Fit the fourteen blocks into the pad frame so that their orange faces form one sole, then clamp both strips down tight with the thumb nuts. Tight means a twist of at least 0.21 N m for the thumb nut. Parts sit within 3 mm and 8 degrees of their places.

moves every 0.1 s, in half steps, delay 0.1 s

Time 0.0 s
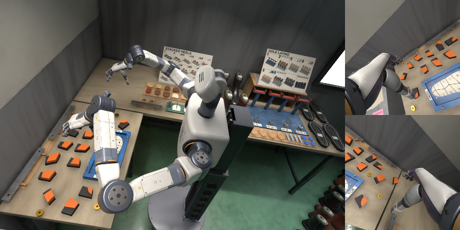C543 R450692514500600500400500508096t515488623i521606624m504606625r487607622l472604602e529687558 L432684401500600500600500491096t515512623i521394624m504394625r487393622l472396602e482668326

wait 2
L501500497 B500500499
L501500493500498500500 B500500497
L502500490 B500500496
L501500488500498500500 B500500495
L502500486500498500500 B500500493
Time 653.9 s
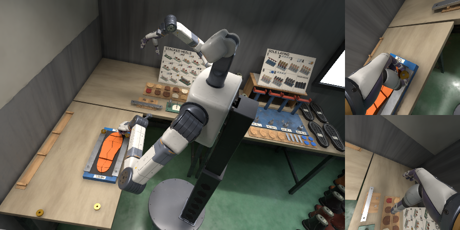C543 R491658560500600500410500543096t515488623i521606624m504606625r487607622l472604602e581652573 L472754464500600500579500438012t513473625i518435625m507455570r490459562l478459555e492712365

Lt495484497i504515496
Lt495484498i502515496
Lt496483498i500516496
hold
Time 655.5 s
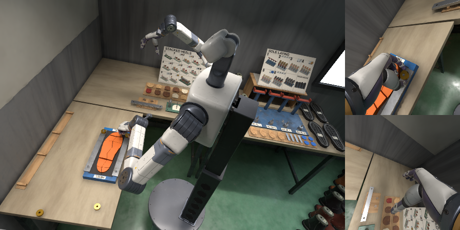C543 R491658560500600500410500543096t515488623i521606624m504606625r487607622l472604602e581652573 L472754464500600500579500438017t511476625i519430626m506457573r490460564l479461557e492712365

L500502500i498496500l500500502
hold
Li499499500
hold
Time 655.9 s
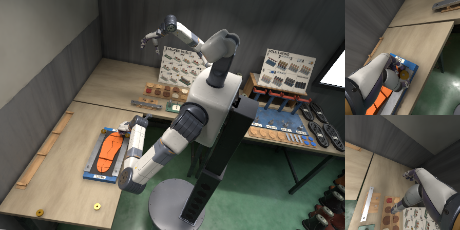C543 R491658560500600500410500543096t515488623i521606624m504606625r487607622l472604602e581652573 L472754464500600500579500438024t515480625i515426626m506456574r490460566l479461559e492712365

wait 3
Lt500494500i500506500
hold
Lt500494500i500506500
Lt500495500i500506500
Lt500500499i500506500
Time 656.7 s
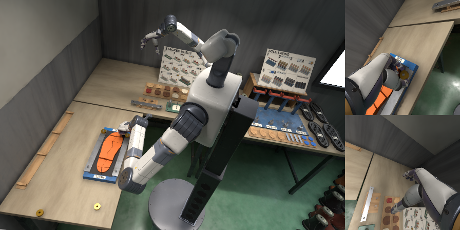C543 R491658560500600500410500543096t515488623i521606624m504606625r487607622l472604602e581652573 L472754464500600500579500438015t515475625i515432626m506456574r490460566l479461559e492712365

Lt500499499i500502499
Lt501488497i501511496m500500499r500500499l500500499
Lt502477494i503521493m500500497r500500497l501500497
Lt503470490i504527490
Li505526490m500500497r500500497l501499497
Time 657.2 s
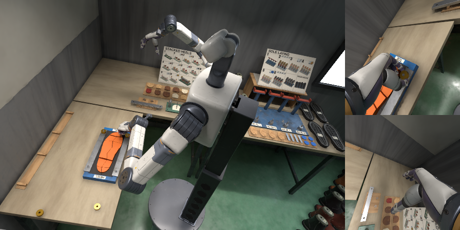C543 R491658560500600500410500543096t515488623i521606624m504606625r487607622l472604602e581652573 L472754464500600500578500438012t514473624i515435625m506456573r490460564l479461557e492712365

Li505527489m500500497r500500497
Lm500500497l500500498
Lm500500497r500500497l500500498
L498500501t505472490m500500497l500500498
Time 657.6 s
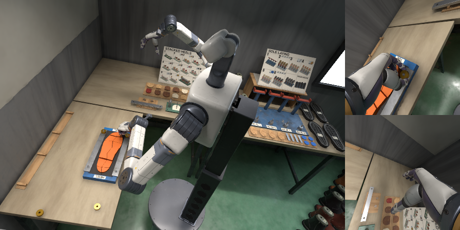C543 R491658560500600500410500543096t515488623i521606624m504606625r487607622l472604602e581652573 L472754464500600500579500438011t514472624i520436626m506456569r490460561l479460555e492712365

hold
Lm500500497r500499498l500499498
hold
Lt506471489m500500497r500499498
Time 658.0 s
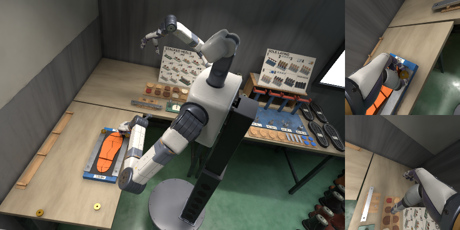C543 R491658560500600500410500543096t515488623i521606624m504606625r487607622l472604602e581652573 L472754464500600500578500438011t514473624i519436625m506456566r490459558l479460553e492712365

hold
Lt507471489m500499499r499499499l500499499
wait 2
L498500501500506500500
L500500500500512500500
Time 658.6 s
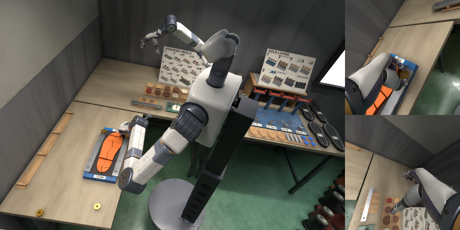C543 R491658560500600500410500543096t515488623i521606624m504606625r487607622l472604602e581652573 L472754464500600500578500438012t515472624i519436625m506455563r490458556l478458551e492712365

L498500501500514500500
L498498501500514500500
L500498500500514500500t506471490r500499499
L500498500500514500500
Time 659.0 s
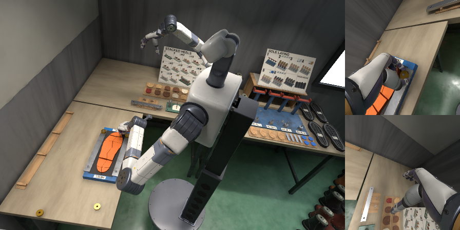C543 R491658560500600500410500543096t515488623i521606624m504606625r487607622l472604602e581652573 L472754464500600500571500430012t517473624i519436626m506455563r490458556l478458551e490710363

L500500500500514500500
L500500500500514500500
L500500500500516500500
L501500502500516500500
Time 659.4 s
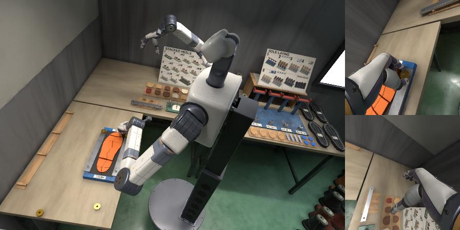C543 R491658560500600500410500543096t515488623i521606624m504606625r487607622l472604602e581652573 L472754464500600500564500423012t520472625i519436626m506455563r490457556l478458551e488707362

L501500502502514499500
L503500501502514499500
L503500501500514500500
L503498501500516500500t500472489
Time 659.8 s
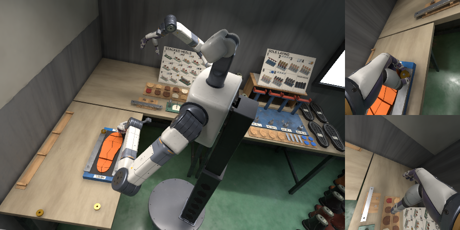C543 R491658560500600500410500543096t515488623i521606624m504606625r487607622l472604602e581652573 L472754464500600500556500417011t522472625i518436626m506455563r490457556l478458551e486705360

L503500501500516500500
L503500501500516500500
L503500501500514500500t497473490
L504500503500514500500
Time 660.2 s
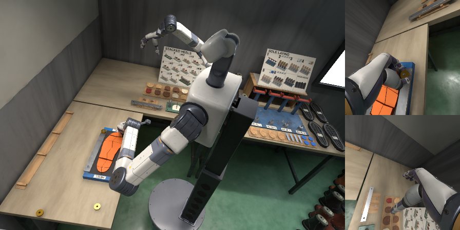C543 R491658560500600500410500543096t515488623i521606624m504606625r487607622l472604602e581652573 L471754464499600500547500411011t523472624i518436626m506455563r490457556l478458551e484703359

L504500503499516498500
L503500501501516497500
L503500501502512499500t495473490
L504500500500508500500
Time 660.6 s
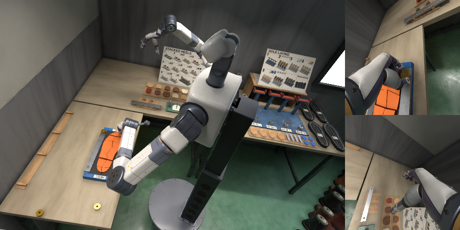C543 R491658560500600500410500543096t515488623i521606624m504606625r487607622l472604602e581652573 L471754464500600500539500408011t524472624i518436625m506455563r490457556l478458551e482701359

L505500502500506500500
L504500503500506500500t493473490
L503500501500508500500
hold
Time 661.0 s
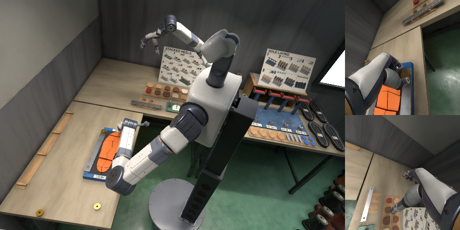C543 R491658560500600500410500543096t515488623i521606624m504606625r487607622l472604602e581652573 L471754464500600500534500406011t524472624i518436625m506455563r490457556l478458551e481700358

L503500501499506498500t492473490
L504500500499506498500
L504500500500508500500t491473490
hold
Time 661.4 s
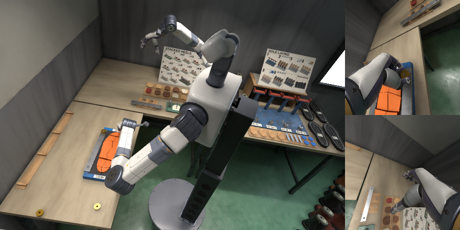C543 R491659560500600500410500543096t515488623i521606624m504606625r487607622l472604602e581652573 L472754464500600500531500405011t523471624i517436625m506455563r490457556l478458551e481700358

L503500501500506500500
L503500501500508500500
Lt491473490
L503500501500506500500
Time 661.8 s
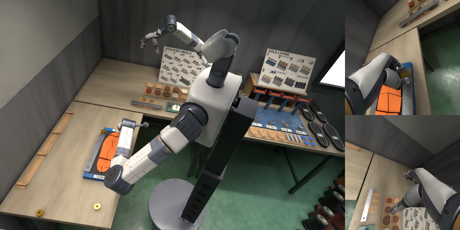C543 R491658560500600500410500543096t515488623i521606624m504606625r487607622l472604602e581652573 L472754464500600500528500404011t522471624i517436626m506455563r490457556l478458551e480699358

L500500500500500500500
Lt490473489i503528488
hold
hold
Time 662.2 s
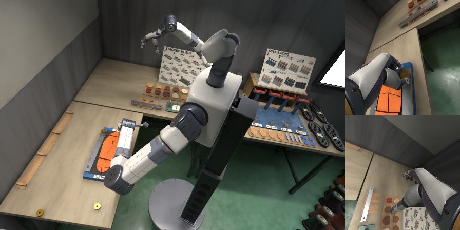C543 R491658560500600500410500543096t515488623i521606624m504606625r487607622l472604602e581652573 L472754464500600500528500404011t520472624i515436625m506455563r490457556l478458551e480699358

hold
L497500499500506500500
L497500499500510500500t490473490
L496500500500510500500
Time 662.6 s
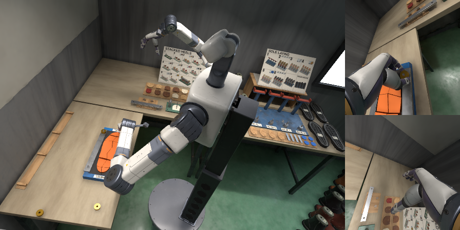C543 R491658560500600500410500543096t515488623i521606624m504606625r487607622l472604602e581652573 L472754465500600500525500403011t520472624i515436625m506455563r490457556l478458551e480699358

L497500499500510500500
L497500499500512500500
L497500499500512500500
L500500500500498500500t488473489i505529487
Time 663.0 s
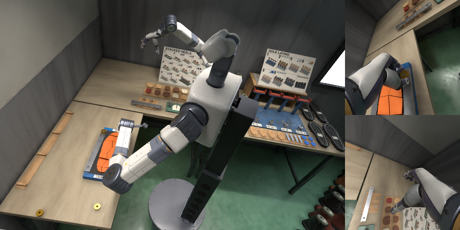C543 R491658560500600500410500543096t515488623i521606624m504606625r487607622l472604602e581652573 L472754465500600500519500402011t520472624i515436625m506455563r490457556l478458551e478697358

hold
L500500500
Li503528488
hold
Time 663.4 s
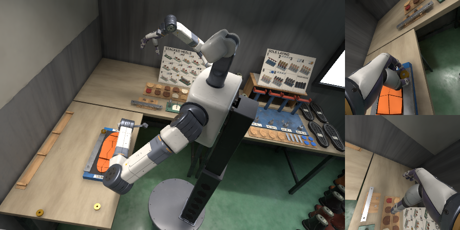C543 R491658560500600500410500543096t515488623i521606624m504606625r487607622l472604602e581652573 L472754465500600500523500403012t517473624i516436625m506455563r490457556l478458551e479698358

Lt495480493i501521492
Lt497493498i501508498
Lt500501500i501499500
Lt500503500i501497500
Lt499504500i501495500
Lt498510500i501489500m500501505r500502504l500502504
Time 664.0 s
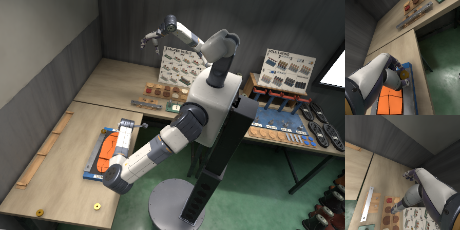C543 R491658560500600500410500543096t515488623i521606624m504606625r487607622l472604602e581652573 L472754465500600500522500402016t518475624i516433625m506455563r490457556l478458551e479698358

Lt498508500i500491500m500502507r500501504l500501503
Lt498505500i499495500m500501507r500502507l501502505
Lt498501500i498499500m500500506l500500503
Lt499499500r500500503l500500503
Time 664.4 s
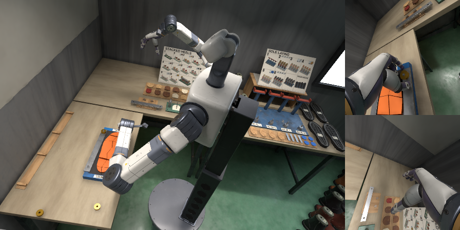C543 R491658560500600500410500543096t515488623i521606624m504606625r487607622l472604602e581652573 L472754465500600500522500402028t515484624i516423626m506457572r490460563l478460556e479698358

Lr500500502l500500502
Lm500500501r500500502
Lr500500502l500500501
L500498500l500500501
L500496500
L500492500l501501501
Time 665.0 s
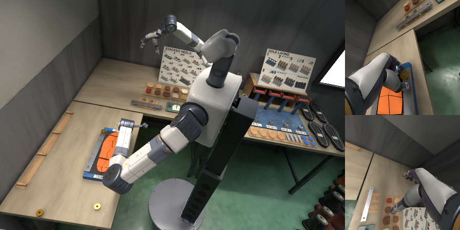C543 R491658560500600500410500543096t515488623i521606624m504606625r487607622l472604602e581652573 L472754465500600500522500402027t515483624i515423626m506457574r490460566l478460559e479698358

L500488500
hold
hold
hold
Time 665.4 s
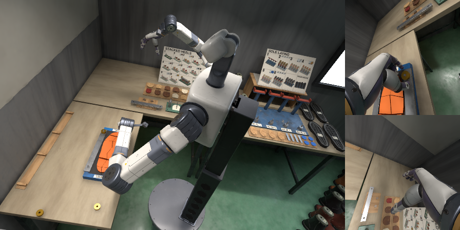C543 R491658560500600500410500543096t515488623i521606624m504606625r487607622l472604602e581652573 L472752465500600500522500402027t515483624i515423626m506457574r490460566l479461559e478697358

L500494500
L499488498
L499478494500498500500
L499474485500494500500
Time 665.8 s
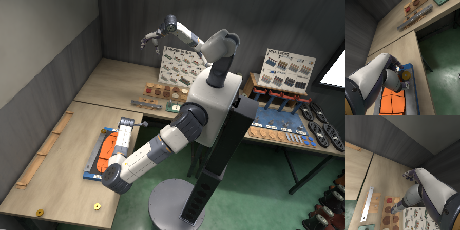C543 R491658560500600500410500543096t515488623i521606624m504606625r487607622l472604602e581652573 L472751464500600500522500402027t515483624i515423626m506457574r490460566l479461559e478697358

L495478464500486500500
L492486444500480500500
L487494426500474500500
L484498416500468500500
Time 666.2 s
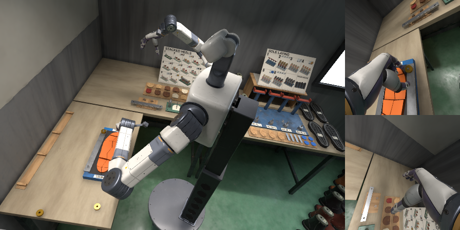C543 R491659560500600500410500543096t515488623i521606624m504606625r487607622l472604602e581652573 L471746456500600500532500405027t515483624i515423626m506457574r490460566l479461559e480694351

L484500412500466500500
L483500410500466500500
L482500408500468500500
L482500406500466500500
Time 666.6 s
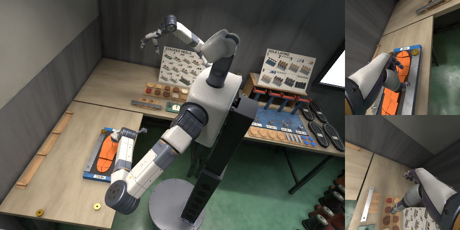C543 R491658560500600500410500543096t515488623i521606624m504606625r487607622l472604602e581652573 L467746435500600501556501417027t515483624i515423626m506457574r490460566l479461559e489686332

L482500408500466500500
L484500412500466500500
L484500412497466499500
L484502412497466499500
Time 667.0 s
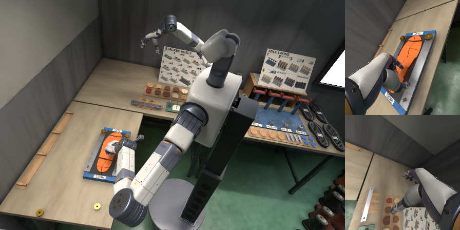C543 R491658560500600500410500543096t515488623i521606624m504606625r487607622l472604602e581652573 L463746416500600501575500434027t515483624i515423626m506457574r490460566l479461559e495674320

L483502410500466500500
L483504410500468500500
L482502408500468500500
L484502407500466500500
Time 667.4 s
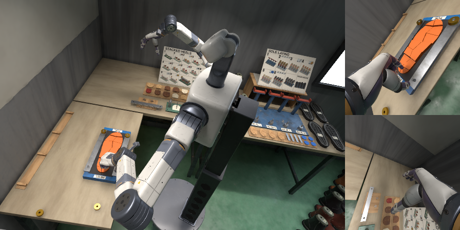C543 R491658560500600500410500543096t515488623i521606624m504606625r487607622l472604602e581652573 L460747397500600501588500453027t515483624i515423626m506457574r490460566l479461559e498659313

L486500406500464500500
L484500407500466500500
L485502409500466500500
L483504410497466499500
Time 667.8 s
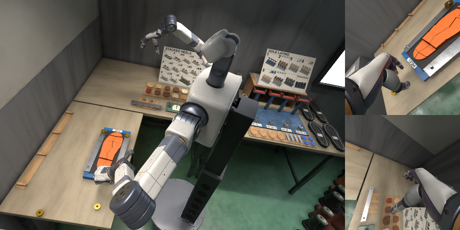C543 R491658560500600500410500543096t515488623i521606624m504606625r487607622l472604602e581652573 L457747378500600501597501476027t515483624i515423626m506457574r490460566l479461559e497643312

L484504412499466498500
L487508412500468500500
L490520427500472500500
L491532446498480501500
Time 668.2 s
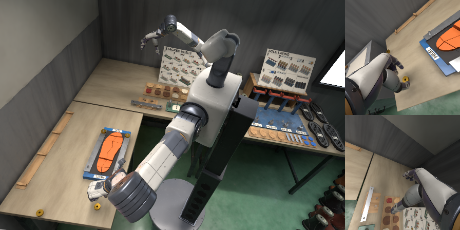C543 R491658560500600500410500543096t515488623i521606624m504606625r487607622l472604602e581652573 L454749360500600501600500498027t515483624i515423626m506457574r490460566l479461559e497635313

L494538471498488501500
L497538490
L500530500500500500500
L501518502
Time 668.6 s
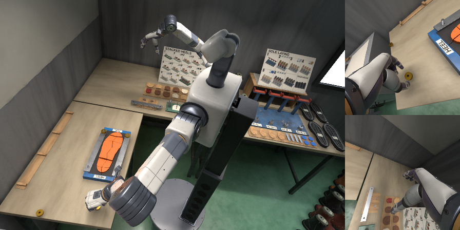C543 R491658560500600500410500543096t515488623i521606624m504606625r487607622l472604602e581652573 L453756356500600500600500503027t515483624i515423626m506457574r490460566l479461559e497642312

L501508502
hold
hold
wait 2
L499502498500496500500
